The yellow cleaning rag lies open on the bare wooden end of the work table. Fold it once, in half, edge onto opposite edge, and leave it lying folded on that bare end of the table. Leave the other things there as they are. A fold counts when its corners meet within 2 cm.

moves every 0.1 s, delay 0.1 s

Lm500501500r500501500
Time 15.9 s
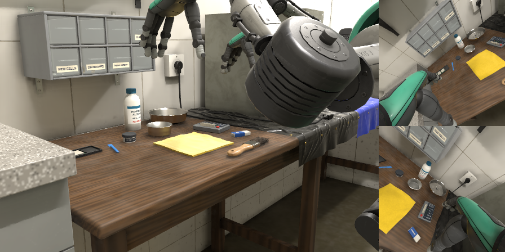C514 R534524519500600499427500568096t515488623i521606624m504606625r487607622l472604602e626507534 L490508426501600500572500431096t515512623i521394624m504394625r488393622l472396602e525511344

L501505502500503500500t500494501i500506501m500506500r500506500l500504502
L502514506500507500500t500489501i500511501m500512500r500512500l500509504
L503523512500512500500t500488501i500512501m500512500r500512500
L504529516499516500500t500487500i500512500m500512500r500512500l500504502
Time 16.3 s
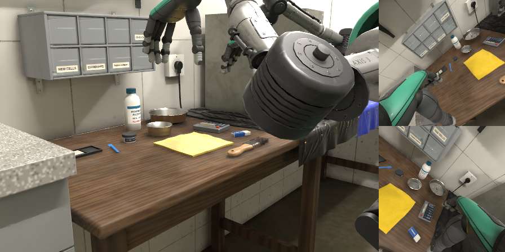C514 R534524519500600499427500568096t515488623i521606624m504606625r487607622l472604602e626507534 L490512427501600500567500426085t515503624i521404626m504403625r488403622l472402605e525515345

L506531519499518500500t500488500i500511500m500512500r500512500l501506503
L507531521500518500500t500488500i500510500m500512500r500512500l501511503
L507530523500518500500t500488500i500511500m500512500r500512500l500515502
L507529525500518500500t500489500i500511500m500512500r500512500l500513500
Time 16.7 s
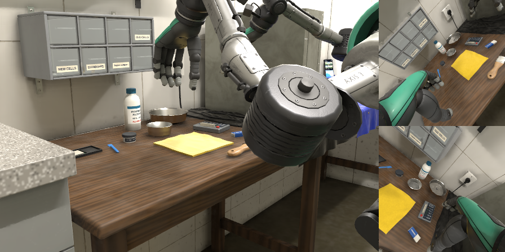C514 R534524519500600499427500568096t515488623i521606624m504606625r487607622l472604602e626507534 L493526436501600499546499411056t515488624i521418626m504418625r488418622l473413609e524524349

L508526527500518500500t500491500i500511500m500510500r500507500l500511500
L508524528500518500500t500497500i500506500m500505500r500505500l500505500
L508523529500518500500t500498500i500504500m500503500r500503500l500505500
L508522530500518500500t499500500m500501500
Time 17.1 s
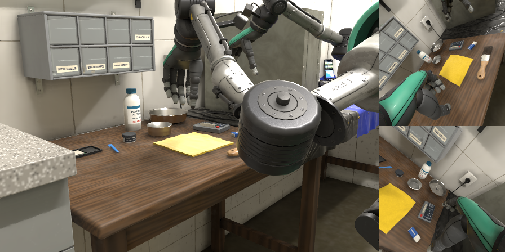C514 R534524519500600499427500568096t515488623i521606624m504606625r487607622l472604602e626507534 L496537448501600498520498402035t515479625i521429626m504429625r488428622l473426609e522529355

L509520531500517501500t500495499i500504499m500502499
L510518532500517501500t500498500i500500499m500501500
L510516533500518500500t501496500i500502500m500501500
L509515533500518500500t500500501i500498500m500499500
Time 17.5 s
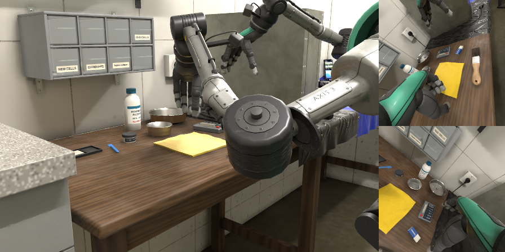C514 R534524519500600499427500568096t515488623i521606624m504606625r487607622l472604602e626507534 L500546462499600497493497400030t515476624i521432625m504431625r488429622l473428609e520536367

L510514534500518500500
L510513535500518500500t500501500i500498500
L510511535500518500500
L511510535501518500500
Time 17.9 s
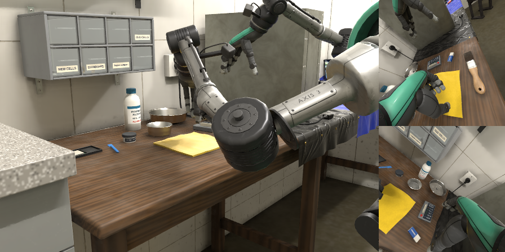C514 R534524519500600499427500568096t515488623i521606624m504606625r487607622l472604602e626507534 L504552477499600497466497406031t515476625i521430625m504430625r488429622l473428609e518539384

L511509535501517500500
L510508536500517501500
L510508536500518501500
L511508536500518500500
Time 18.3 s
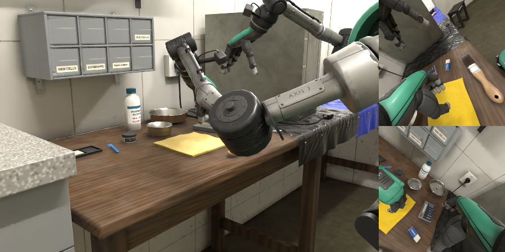C514 R534524519500600499427500568096t515488623i521606624m504606625r487607622l472604602e626507534 L509557494498600497439496421031t515476625i521430625m504430625r488429622l473428609e519537406

L510508531500516500500
L507508524500512501500
L504505515501507501500
L502502506501503500500
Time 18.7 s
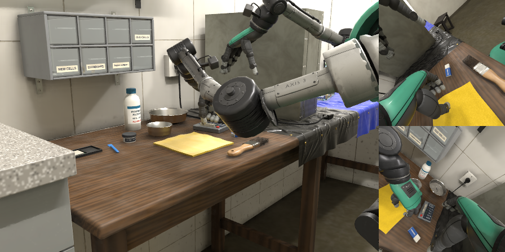C514 R534524519500600499427500568096t515488623i521606624m504606625r487607622l472604602e626507534 L512560505497600497426496433031t515476625i521430625m504430625r488429622l473428609e522534417

hold
hold
L500501500
L500512501
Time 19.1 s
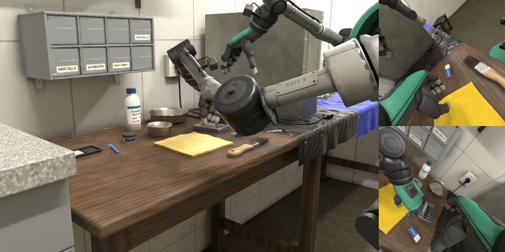C514 R534524519500600499427500568096t515488623i521606624m504606625r487607622l472604602e626507534 L512560505497600498425496434031t515476625i521430625m504430625r488429622l473428609e522534419

L501522502
L501523501
L500517501
L500512500
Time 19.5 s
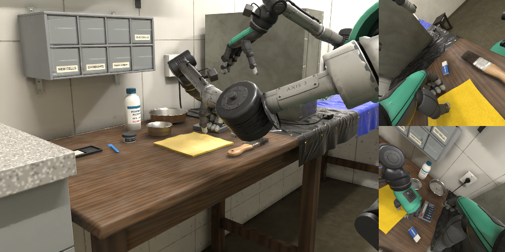C514 R534524519500600499427500568096t515488623i521606624m504606625r487607622l472604602e626507534 L513569506498600497425496434031t515476625i521430625m504430625r488429622l473428609e524537419

L500508500
hold
L500501500
hold
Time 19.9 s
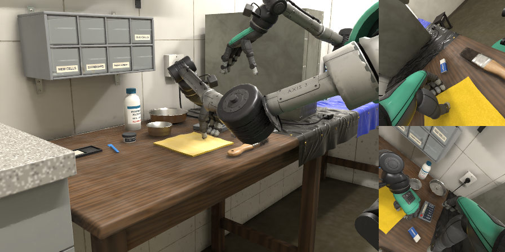C514 R534524519500600499427500568096t515488623i521606624m504606625r487607622l472604602e626507534 L512572506497600498425496434031t515476625i521430625m504430625r488429622l473428609e524538418

hold
L501501499
L501503499
hold
L500501500
L500500500
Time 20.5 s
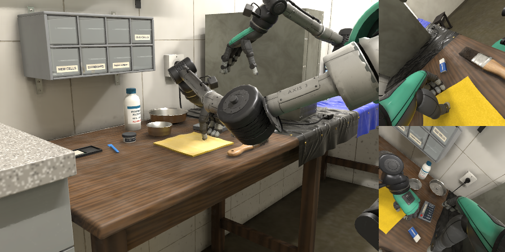C514 R534524519500600499427500568096t515488623i521606624m504606625r487607622l472604602e626507534 L513573506497600498425496434031t515476624i521430625m504430625r488429622l473428609e524538418

hold
hold
L500502500
L500503500
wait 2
L499503499t500497500i500502500m500502500r500503500l500503500
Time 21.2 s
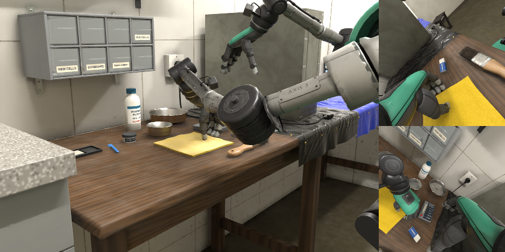C514 R534524518500600499427500568096t515488623i521606624m504606625r487607622l472604602e626507534 L513573506497600498425496434031t515476624i521430625m504430625r488429622l473428609e524538418

Lt500495500i500504500m500504500r500505500l500505500
R500499500 L499503499t500495500r500505500l500505500
L499503499t500495500i500504500m500504500r500505500l500505500
Lt500494499i500504500m500504500r500505500l500505500
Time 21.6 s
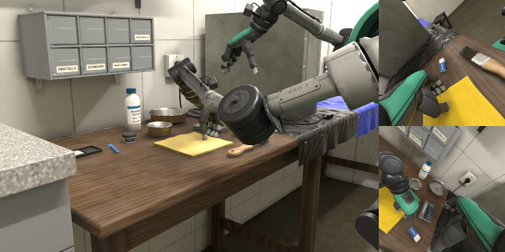C514 R534524518500600499427500568096t515488623i521606624m504606625r487607622l472604602e626507534 L512573506497600498425496434025t515474625i521434625m504434625r488435622l472433609e524538418

Li500504500m500504500r500505500l500505500
L500503500t500494499i500504500m500504500r500505500l500505500
R500500500 L499503499t500496500i500505500m500504500r500505500l500505500
Lt500497500i500505500m500504500r500505500l500505500
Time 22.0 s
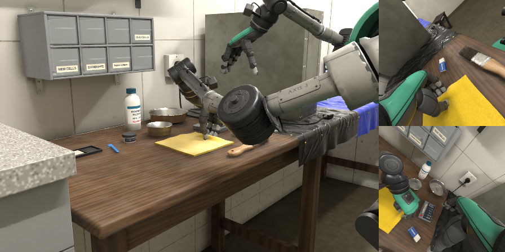C514 R535524519500600499427500568096t515488623i521606624m504606625r487607622l472604602e626507534 L512573506497600498425496434016t515469624i521437625m504439625r488441622l472440609e524538418

Lt500496500i500505500m500504500r500505500l500505500
Lt500496500i500506500m500504500r500506500l500505500
L499502499t500495500i500506500m500504500r500506500l500505500
L498497498501500499500t500494500i500507500m500505500r500506500l500505500
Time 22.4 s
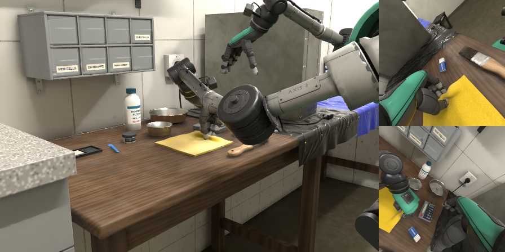C514 R535524518500600499427500568096t515488623i521606624m504606625r487607622l472604602e626507535 L512573506497600498425496434009t515467625i521443626m504443625r488448622l472446609e524538418

L497490497503500496500t500493500i500508499m500505500l501504500
L494482494506500493500t500498499i500510497m500506499
L492479492507500492500m500506499
L495486494505500495500i499504498m500506499
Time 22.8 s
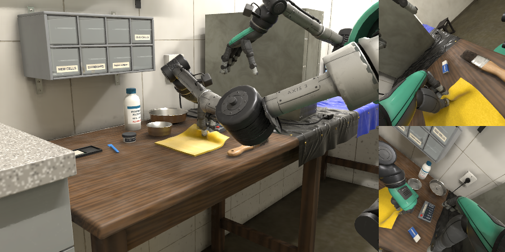C514 R534524519500600499427500568096t515488623i521606624m504606625r487607622l472604602e626507535 L510568504504600504425506434006t515469626i522448626m504448626r488452622l473451609e523538416

L498495498t500488497i499503499m500501499
Lt501480495i499506498m500501498
Lt502473491i499511496m500503497
Lt502473490i499513495
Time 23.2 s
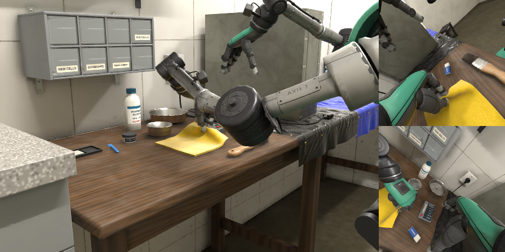C514 R534524519500600499427500568096t515488623i521606624m504606625r487607622l472604602e626507535 L509565503507600507426510434000t516465625i521449626m504450624r488452622l473451609e523538415

Lm501505498
hold
Lt502474490i497513494m501505498
hold
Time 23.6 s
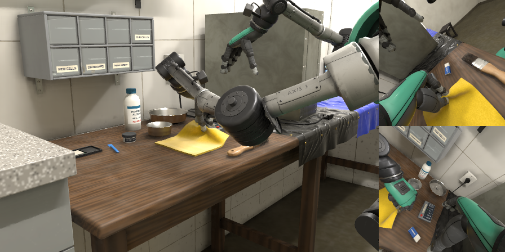C514 R534524519500600499427500568096t515488623i521606624m504606625r487607622l472604602e626507535 L509565503507600507426510434000t516464625i523450626m504450625r488452622l473451609e523538415

hold
hold
Li498515494
L499498499501500499500
L490491491504500495500
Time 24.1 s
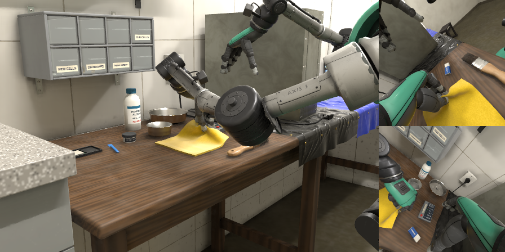C514 R534524519500600499427500568096t515488623i521606624m504606625r487607622l472604602e626507535 L509565503507600507426510434000t516463625i523449626m504450625r488453622l473451609e523538415

L478483481508500490500
L472485475511500487500
L472493474512500487500m500506497
L473505476511500488500
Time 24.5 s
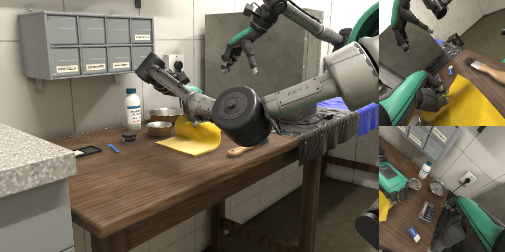C514 R534524518500600499427500568096t515488623i521606624m504606625r487607622l472604602e626507534 L501560496522596520429529436000t516463625i524449626m504450625r488453622l473451609e521538411

L474514478509500489500
L479519482507500492500
L485519486504500495500
L492513492
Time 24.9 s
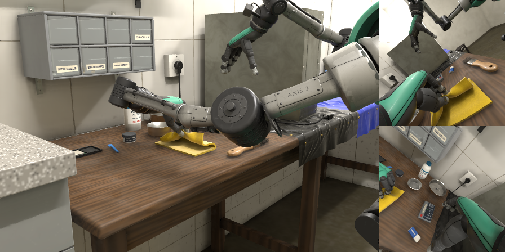C514 R534524519500600499427500568096t515488623i521606624m504606625r487607622l472604602e626507535 L491566487535588532434547441000t516463625i524448626m504450625r488453622l473451609e520537409

hold
hold
hold
hold
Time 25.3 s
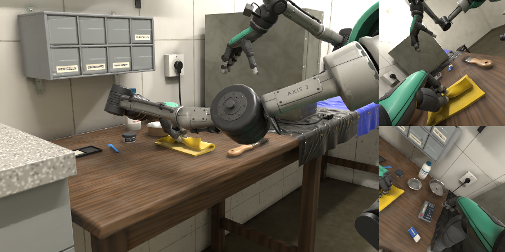C514 R534524519500600499427500568096t515488623i521606624m504606625r487607622l472604602e626507534 L490568486536588532435548441000t516463625i524448626m504450625r488453622l473451609e520536410

L498499499
L496498497t500484494i497507497m500499499r499494501l498494501
L493495493501500500500t499504499i499488502m500485501r499484501l497485502
L488492489500500500500t499520500i498477500m500474502r499474500l499473500
L485484486497500503500t499523500i499479499m501478500r500476499l501479499
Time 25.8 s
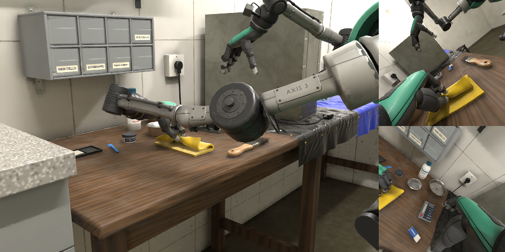C514 R534524519500600499427500568096t515488623i521606624m504606625r487607622l472604602e626507535 L488567484536588532435548441008t515464624i522442627m504440626r487441623l470440611e519534410

L484475485494500507500i499487498m500487499r501486499
L484465484492500510500t500506500i499493499r501494499l502493499
L485457486490500511500
L489455489490500511500
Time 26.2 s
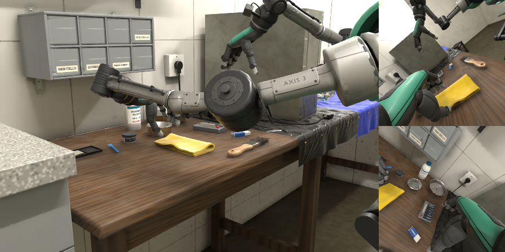C514 R534524519500600499427500568096t515488623i521606624m504606625r487607622l472604602e626507534 L481557478528593525431538438046t515484625i521424626m504422625r487423622l472423609e516528408

L493460492492500509500l500499500e494475498
L496476496495500505500e496483499
L499491498
hold
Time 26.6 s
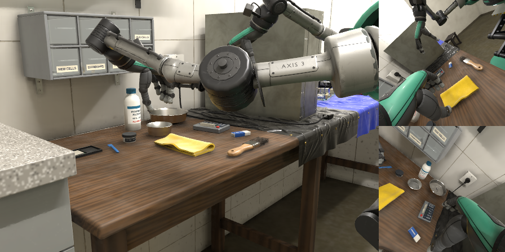C514 R534523519500600499427500568096t515488623i521606624m504606625r487607622l472604602e626507534 L477541474515598514427521435047t515484625i521422626m504422625r487422621l473419609e513518407

hold
hold
hold
hold
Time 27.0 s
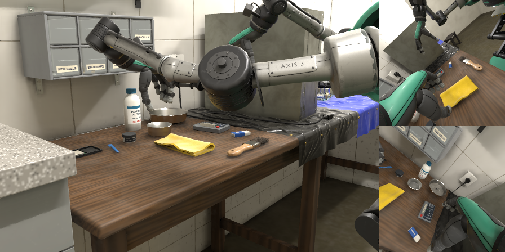C514 R534524519500600499427500568096t515488623i521606624m504606625r487607622l472604602e626507535 L477542474516598514427521435047t515484625i521422626m504422625r487422621l473419609e513519407

hold
hold
hold
hold
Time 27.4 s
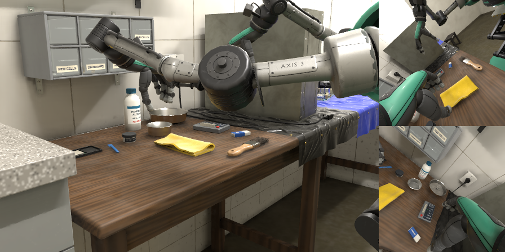C514 R534524519500600499427500568096t515488623i521606624m504606625r487607622l472604602e626507535 L477542474516598514427521435047t515484625i521422626m504422625r487422621l473419609e513519407

hold
hold
hold
hold
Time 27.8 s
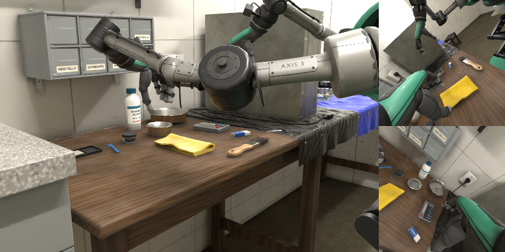C514 R534524518500600499427500568096t515488623i521606624m504606625r487607622l472604602e626507535 L477542474516598514427521435047t515484625i521422626m504422625r487422621l473419609e513519407

done
